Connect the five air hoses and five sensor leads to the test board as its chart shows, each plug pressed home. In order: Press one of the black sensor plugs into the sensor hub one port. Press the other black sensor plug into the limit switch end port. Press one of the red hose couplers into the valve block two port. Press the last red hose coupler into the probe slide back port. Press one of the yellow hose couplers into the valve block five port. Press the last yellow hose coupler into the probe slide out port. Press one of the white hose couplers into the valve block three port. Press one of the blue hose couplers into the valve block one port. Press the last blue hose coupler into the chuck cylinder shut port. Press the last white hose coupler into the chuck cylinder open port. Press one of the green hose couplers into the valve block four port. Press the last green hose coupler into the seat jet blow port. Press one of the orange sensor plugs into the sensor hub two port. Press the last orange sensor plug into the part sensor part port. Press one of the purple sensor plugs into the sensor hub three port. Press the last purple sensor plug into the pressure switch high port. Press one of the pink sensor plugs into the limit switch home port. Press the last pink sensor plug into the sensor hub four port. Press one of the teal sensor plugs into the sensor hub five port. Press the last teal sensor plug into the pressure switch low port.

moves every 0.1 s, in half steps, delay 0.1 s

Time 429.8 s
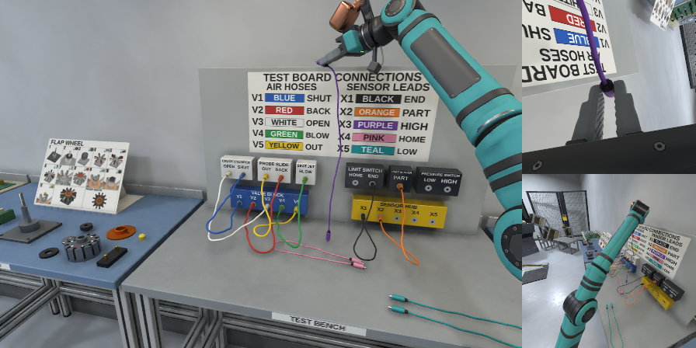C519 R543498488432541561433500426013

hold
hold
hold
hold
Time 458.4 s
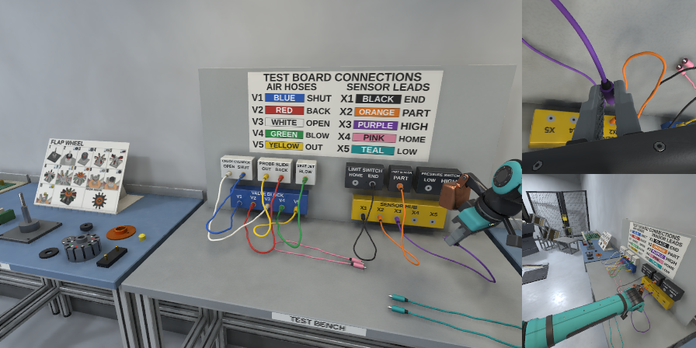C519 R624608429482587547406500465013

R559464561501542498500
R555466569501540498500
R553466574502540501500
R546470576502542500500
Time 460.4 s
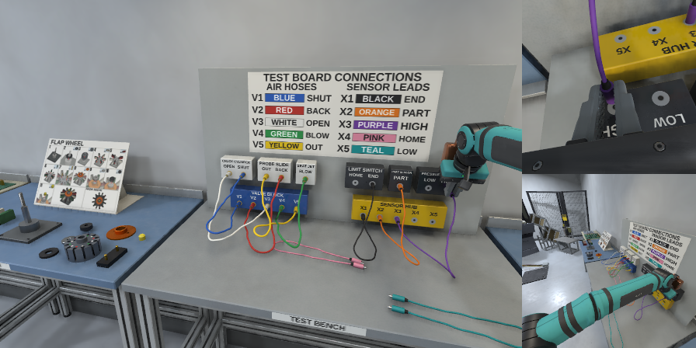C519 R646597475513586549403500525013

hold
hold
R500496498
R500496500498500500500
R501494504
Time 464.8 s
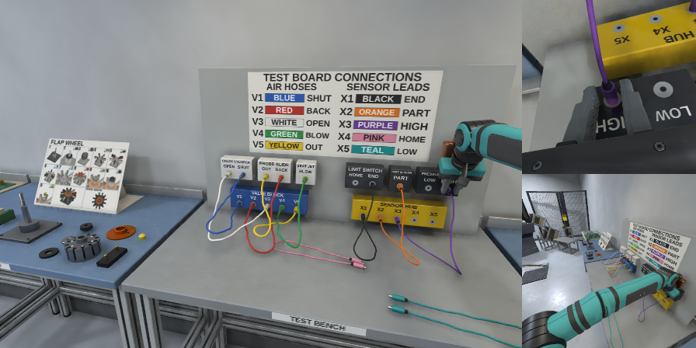C519 R648597480512587548403500525025

hold
R499496496
R498492492
R497484486
R495470479
R493458471
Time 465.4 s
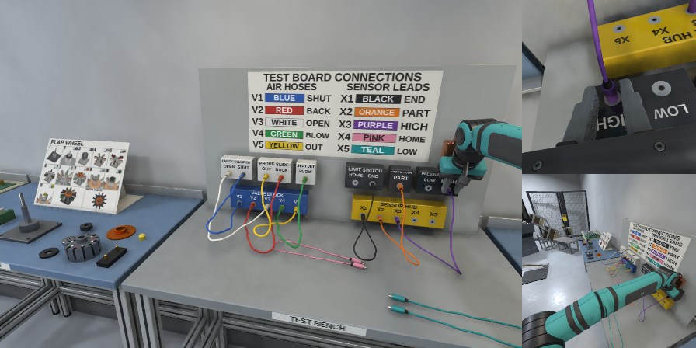C519 R647595478512587548403500525025

R495450466
R495454466
R497468478
R498486490
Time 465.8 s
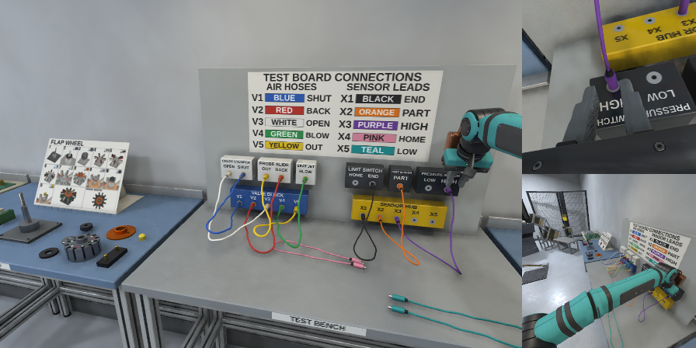C519 R646587473512587548403500525025

hold
hold
hold
B500502500
B500509500
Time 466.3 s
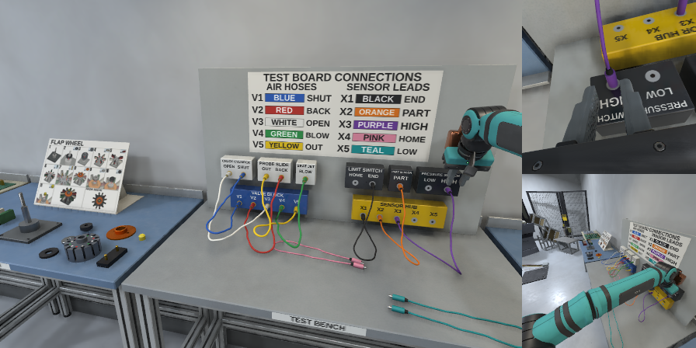C519 R646587473512587548403500525025

B500522500
B500537500
B500549500
B500557500
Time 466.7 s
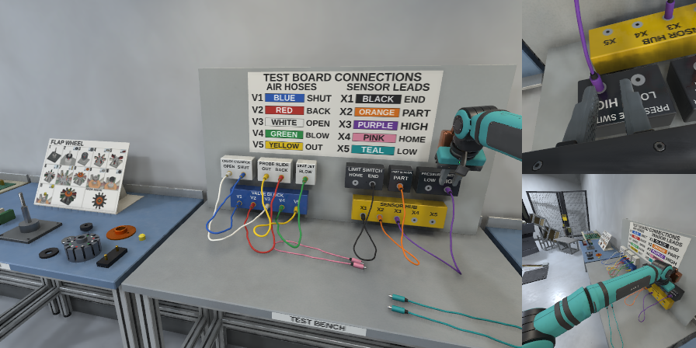C519 R639587474512587548403500525025

B500562500
B500564499
B500562499
B500556500
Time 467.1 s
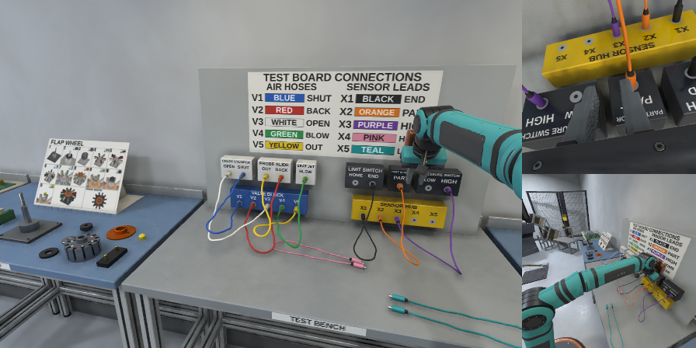C519 R614587478512587548403500525025

B500547501
B500536500
B500522500
hold
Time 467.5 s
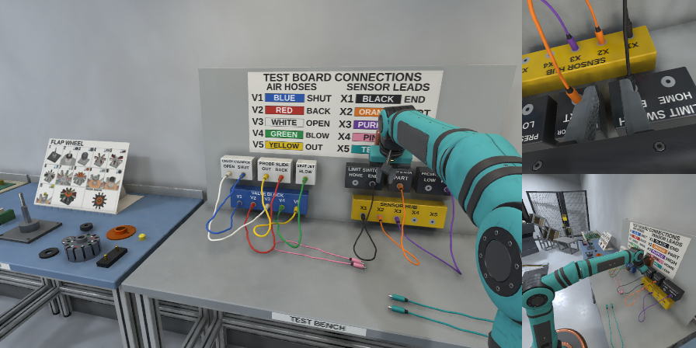C519 R594587481513587548403500525025

hold
hold
hold
hold
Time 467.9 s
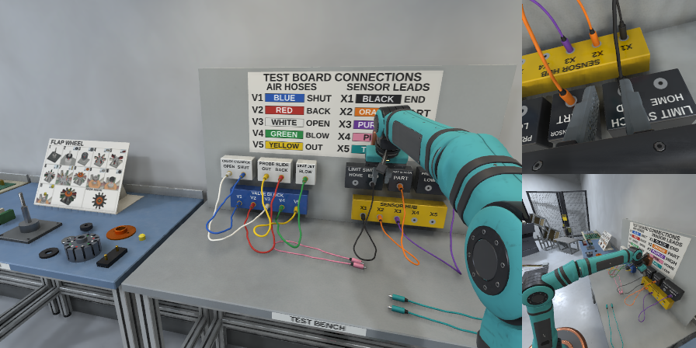C519 R592587481512587548403500525025

hold
R494498493500508500500
R487498487500516500500
R475498479500528500500
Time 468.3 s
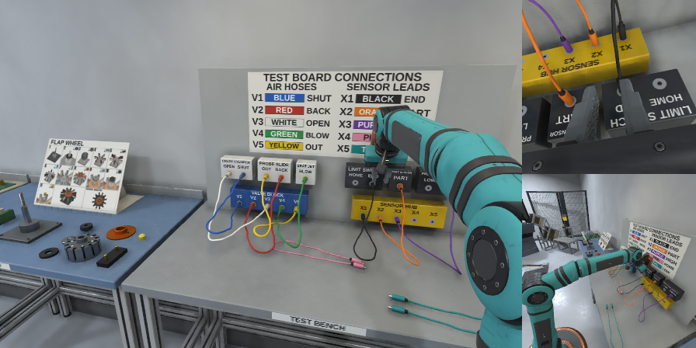C519 R592587480514587548404500527025

R468496473502536499500
R462494472502540499500
R463494469500542500500
R462496471500542500500
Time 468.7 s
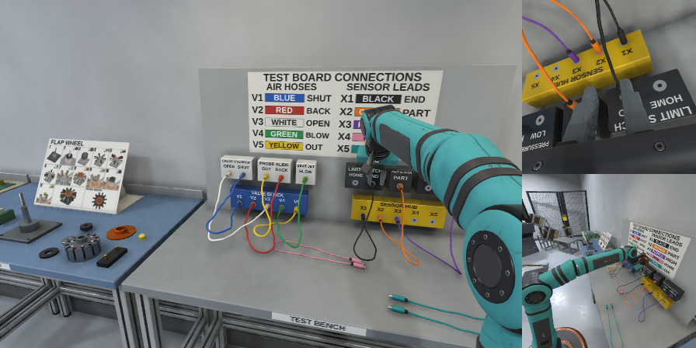C519 R586587476524586544412500547025

R462500473500542500500
R465500475500542500500
R467500475500542500500
R471498477499544498500
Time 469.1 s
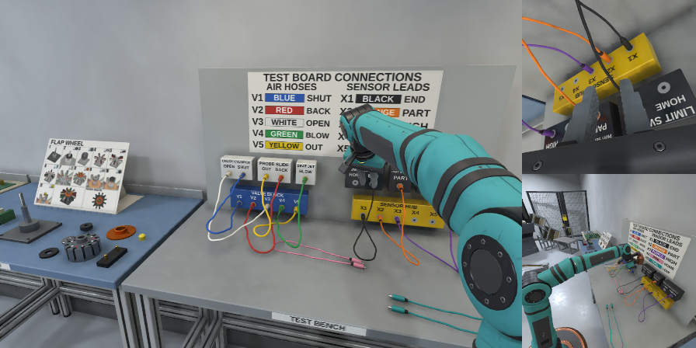C519 R579587472534587537427500569025

R472498477499544499500
R472496477499542501500
R473496476499542502500
R473498476500542500500
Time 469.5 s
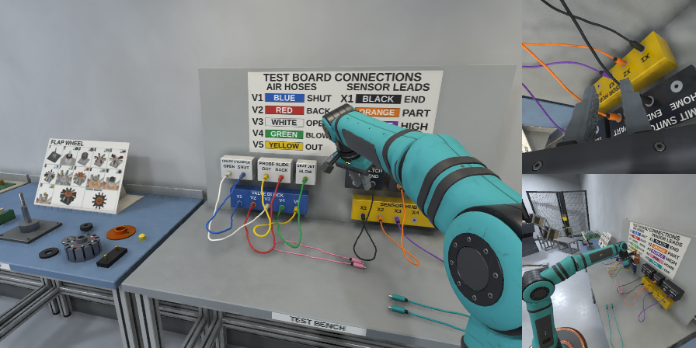C519 R574587468543587526448500585025

R474504477498542499500
R475506478498542499500
R476508479500542500503
R477512481500542500500
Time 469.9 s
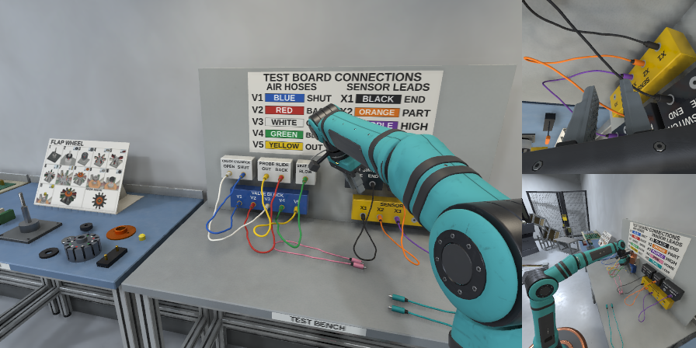C519 R570588465548587516469500595025

R478516481500542500500
R480520481498542500496
R483522481500544500500
R484526481500544502500
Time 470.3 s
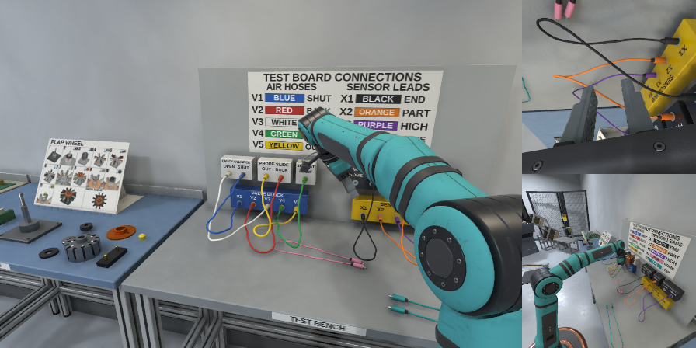C519 R565590462550586503495500600024

R484528482500542502500
R487530481498542500500
R490534481498542500500
R492542481498544500503
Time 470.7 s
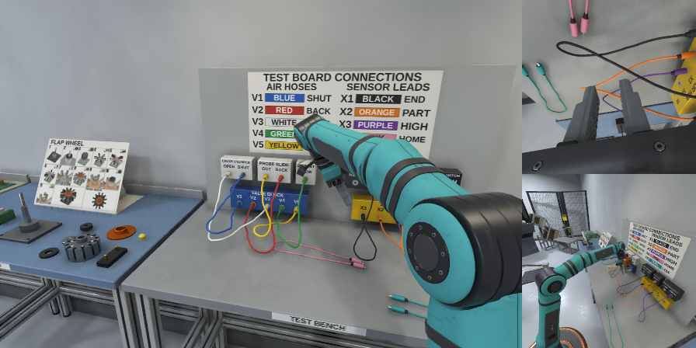C519 R562596459549587490521500598024

R495550481500542500500
R497566480500542500496
R501584480500538500500
R505602482498530501500
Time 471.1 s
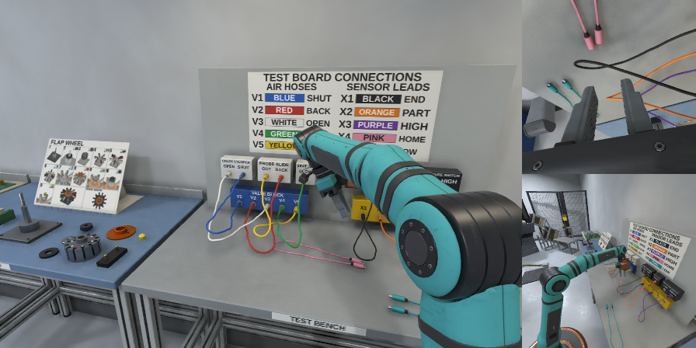C519 R561605456545586477546500589023

R507608484498518501500
R507598489
R509580492501504502500
R510560493
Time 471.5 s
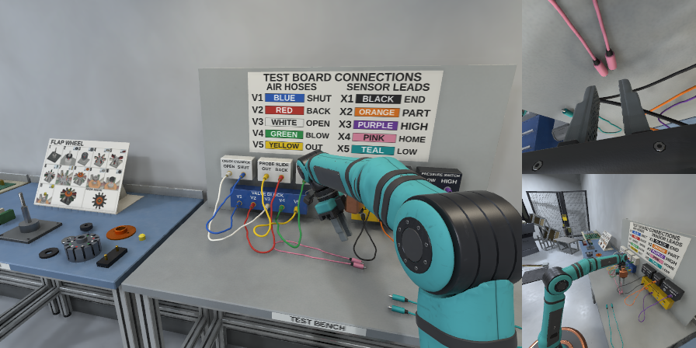C519 R562624453541586470558500581023

R509544492
R507524493
hold
hold
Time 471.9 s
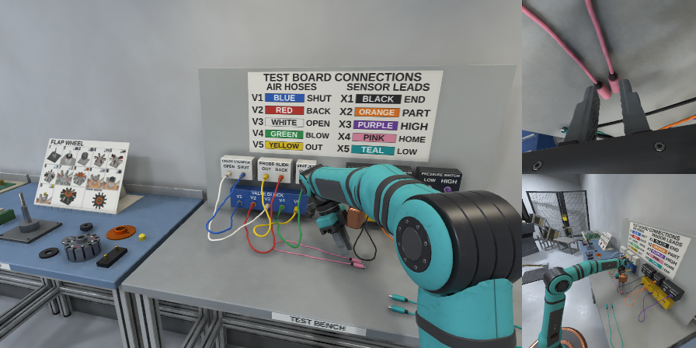C519 R563634452540587470559500581023

hold
hold
R503502501500500500497
R504506502
R505512504500502500500
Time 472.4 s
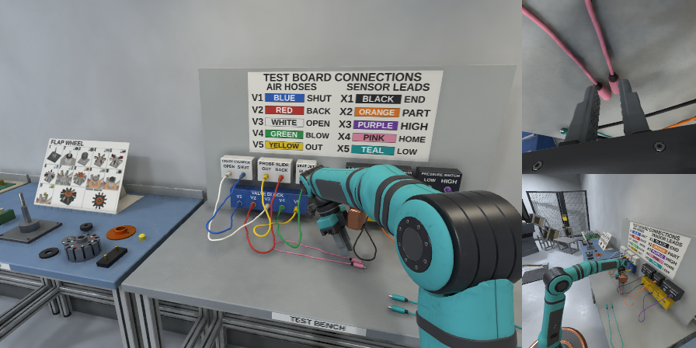C519 R563634452540587470559500581020

R509514503
R513516501500502500500
R516518499500502500500
R516514491
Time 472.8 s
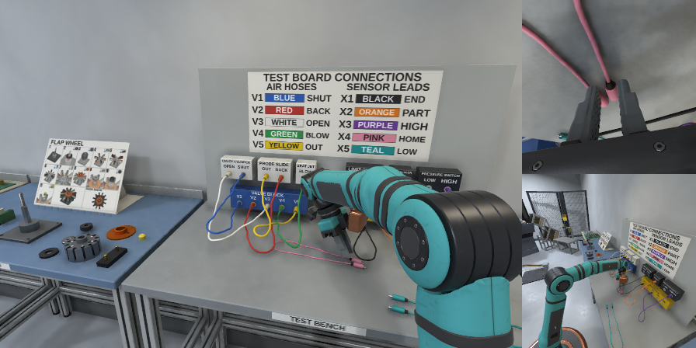C519 R565637453540587470560500580020

R515510487
R517504483
R518502484
R516500488
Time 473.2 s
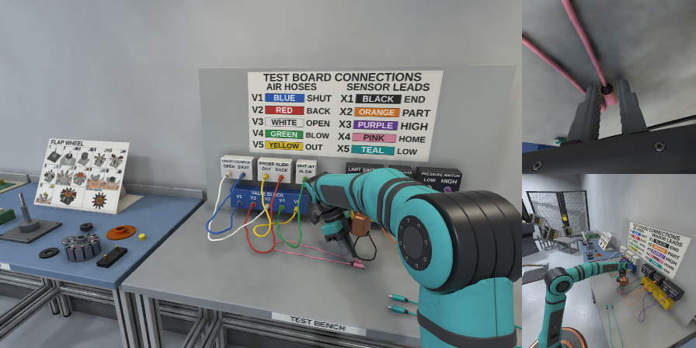C519 R568639451540586469560501580020

R513500494
R508500494
R505500497500500500481
hold
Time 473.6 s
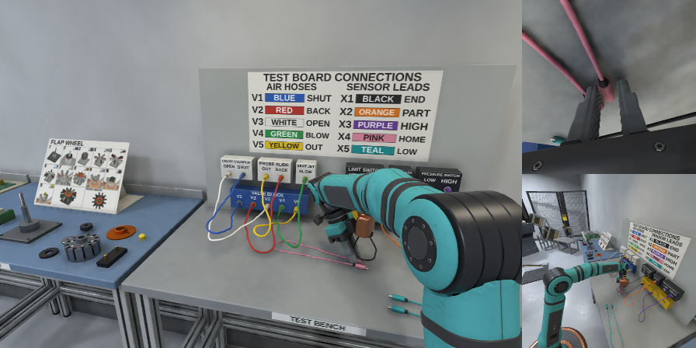C519 R569639450540586469560501580019

hold
hold
hold
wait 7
R492494506503500500500
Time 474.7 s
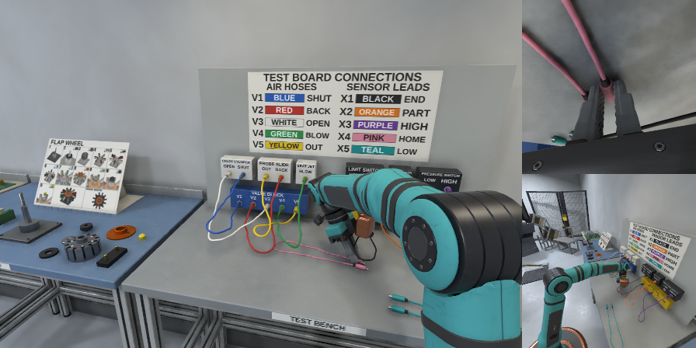C519 R569639450540586469560501580013

R479488512504498502500
R466472517504492502500
R460456516505484504500
R464436515505474507500
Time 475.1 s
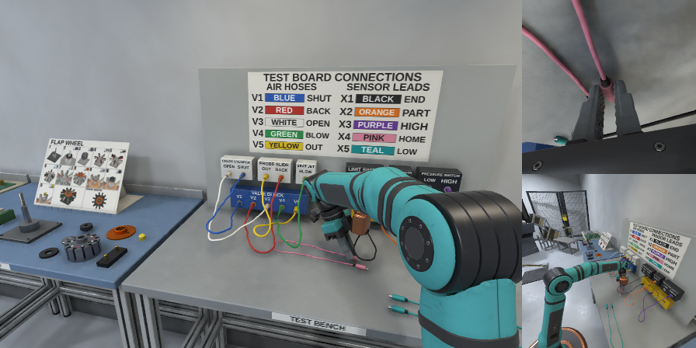C519 R565637453540587472558500581013

R473426513504468507500
R481426511503462505500
R483436511502460504500
R487444510501458502500
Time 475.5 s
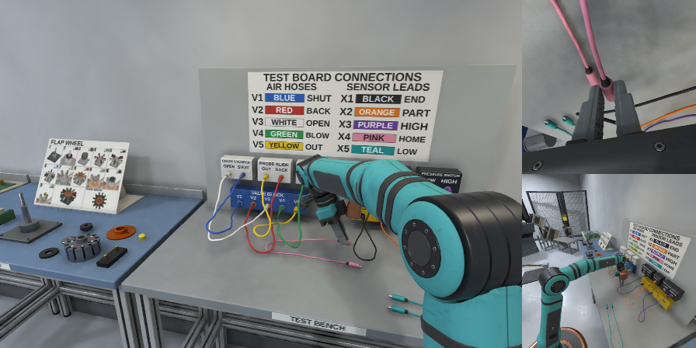C519 R560625455542589482540500591013

R491450510500460500500
R494456508502460499500
R494458508501458498500
R495460507502458498500
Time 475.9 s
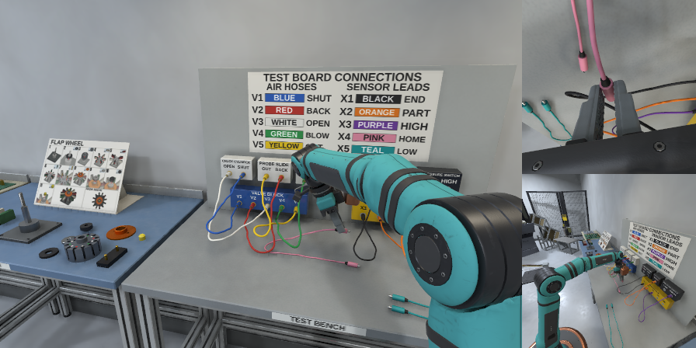C519 R558616457545589493516500599013

R497462506500458498500
R498466506500460498500
R500466506502458498500
R501468508502458500500
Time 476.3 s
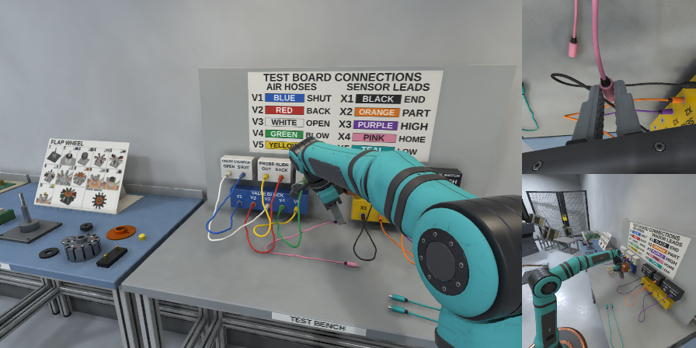C519 R557610459546589504490500600013

R502468512502458500500
R504470517500458500500
R505470518500458500500
R510470519502460501500
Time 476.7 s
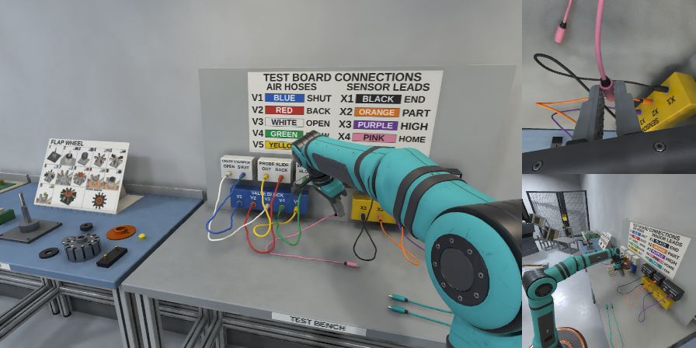C519 R557605461544588517464500593013

R512470523502460501500
R514472525503460499500
R513474529501458498500
R517478531501458498500
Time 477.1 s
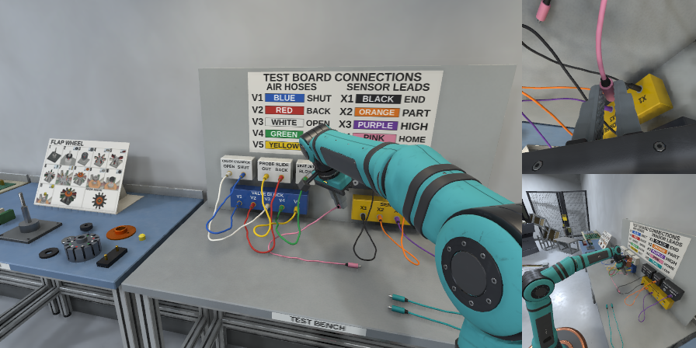C519 R559600466538588527442500582013

R521478532500458500500
R523480534501458501500
R525480537501458501500
R532486541503458500500
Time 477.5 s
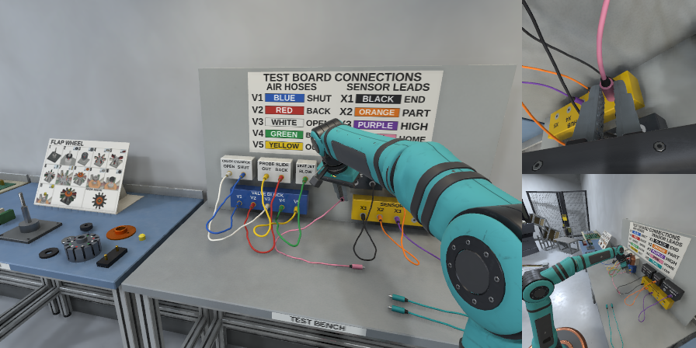C519 R563596473529588537421500561013

R537490547502460499500
R549494554500460500500
R553494560500462500500
R550496554501468502500
